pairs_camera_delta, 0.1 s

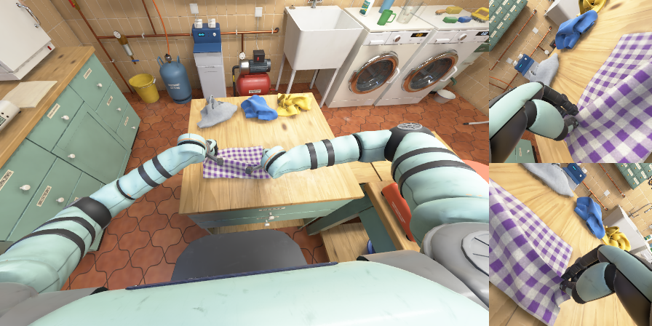R 81 9 650, -1 53 85, 5 -85 53, 0, tips 13 38 102, 17 48 105, 3 43 103. L -124 -26 657, 0 53 85, -13 84 -52, 0, tips 10 -41 101, 20 -43 104, 3 -48 104. Base. Head -6 54. Camera 1425, 1 -53 -85

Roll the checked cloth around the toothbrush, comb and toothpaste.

R: position x=+0 y=+0 z=-4 rotation rx=-0.1 ry=-0.2 rz=-0.3 thumb thumb_x=+2 thumb_y=+17 thumb_z=-9 index index_x=-1 index_y=-17 index_z=-8 middle middle_x=+0 middle_y=-4 middle_z=-2 | L: position x=+0 y=+0 z=-6 rotation rx=-0.1 ry=-0.7 rz=-1.0 thumb thumb_x=+5 thumb_y=-15 thumb_z=-8 index index_x=-3 index_y=+12 index_z=-6 middle middle_x=+1 middle_y=+8 middle_z=-3
